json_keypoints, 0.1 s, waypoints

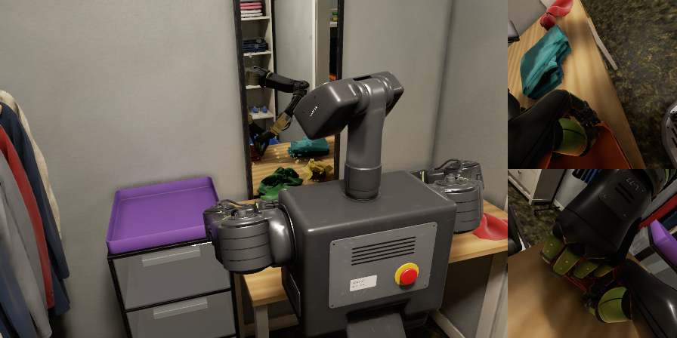R 430 -138 815, -2 11 -99, -22 97 11, 0, tips 14 43 124, 21 50 126, 4 48 125, -13 46 122, -28 49 109. L 342 -127 832, -4 18 -98, -22 96 19, 0, tips 17 -46 121, 23 -60 126, 5 -56 125, -13 -53 122, -28 -54 109. Base. Camera -564 313 1580, 90 -18 -40, -22 -97 -6
{"right": {"points": [432.7, -150.3, 934.1, 432.5, -147.4, 813.7, 428.0, -128.0, 815.8], "thumb": [14.1, 43.3, 123.6], "index": [21.3, 50.0, 125.6], "middle": [4.1, 48.1, 124.6], "ring": [-12.8, 46.5, 122.0], "little": [-27.9, 49.2, 109.5]}, "left": {"points": [346.9, -149.3, 950.3, 339.5, -117.9, 834.3, 344.0, -137.0, 830.5], "thumb": [16.7, -45.9, 121.0], "index": [22.7, -60.3, 125.6], "middle": [4.9, -55.8, 124.5], "ring": [-12.8, -52.6, 121.9], "little": [-27.6, -54.2, 109.1]}, "base": [0.0, 0.0, 0.000]}

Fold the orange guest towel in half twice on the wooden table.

{"right": {"points": [432.3, -150.2, 932.0, 431.8, -147.4, 811.6, 427.4, -128.0, 813.7], "thumb": [16.6, 57.6, 117.9], "index": [19.8, 38.3, 120.7], "middle": [4.5, 44.0, 122.5], "ring": [-12.8, 46.4, 122.0], "little": [-27.9, 49.1, 109.5]}, "left": {"points": [348.0, -152.3, 949.9, 340.1, -119.5, 834.1, 345.6, -143.0, 829.6], "thumb": [15.6, -33.8, 124.0], "index": [20.6, -60.3, 125.6], "middle": [3.6, -60.9, 125.5], "ring": [-12.8, -60.8, 121.9], "little": [-27.6, -60.2, 109.1]}, "base": [-0.3, -0.1, 0.000]}
